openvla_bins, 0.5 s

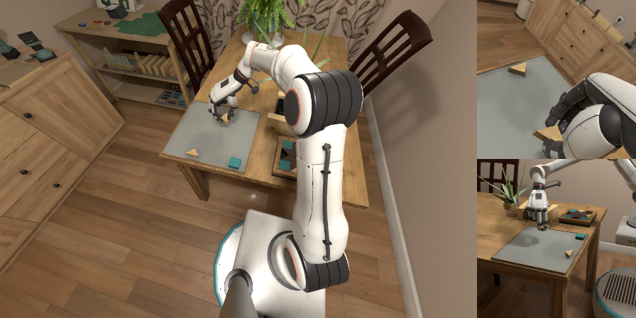R -67 -202 788, 0 53 85, -100 7 -4, 18, tips 22 46 176, 34 84 178, 8 86 177, -15 60 80, -31 59 72. Base. Camera 668, 0 -52 -85

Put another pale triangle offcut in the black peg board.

155 130 120 128 165 190 7 128 128 128 128 128 128 128 128 128 128 128 128 128 128 128 128 128 128
